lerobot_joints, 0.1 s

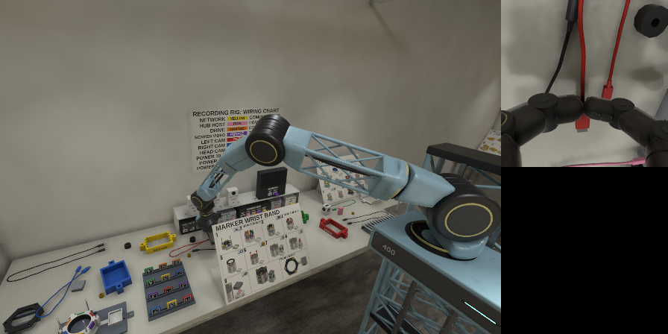R joints 42 73 -22 73 14 35 31, 476 -699 848, -16 -18 -97, 1 -98 18, 0, tips 0 -13 158, 30 104 172, 0 9 161, -30 103 172. Torso joints 691. Base. Camera 776 221 1636, -44 -81 -39, -89 46 5
{"j1.pos": 41.7, "j2.pos": 72.6, "j3.pos": -22.4, "j4.pos": 73.0, "j5.pos": 13.5, "j6.pos": 34.8, "j7.pos": 30.8, "grip.pos": 0, "thumb_x.pos": 0.0, "thumb_y.pos": -13.4, "thumb_z.pos": 158.3, "index_x.pos": 30.3, "index_y.pos": 103.7, "index_z.pos": 172.3, "middle_x.pos": 0.0, "middle_y.pos": 8.6, "middle_z.pos": 161.1, "ring_x.pos": -30.3, "ring_y.pos": 102.7, "ring_z.pos": 172.2, "t1.pos": 690.9, "forward.pos": 0.0, "left.pos": 0.0, "turn_left.pos": 0.0}

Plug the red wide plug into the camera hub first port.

{"j1.pos": 41.7, "j2.pos": 72.3, "j3.pos": -22.4, "j4.pos": 73.1, "j5.pos": 13.5, "j6.pos": 35.0, "j7.pos": 30.7, "grip.pos": 0, "thumb_x.pos": 0.0, "thumb_y.pos": -8.4, "thumb_z.pos": 155.3, "index_x.pos": 30.3, "index_y.pos": 102.5, "index_z.pos": 172.5, "middle_x.pos": 0.0, "middle_y.pos": 0.6, "middle_z.pos": 156.1, "ring_x.pos": -30.3, "ring_y.pos": 100.7, "ring_z.pos": 173.2, "t1.pos": 691.0, "forward.pos": 0.0, "left.pos": 0.0, "turn_left.pos": 0.0}
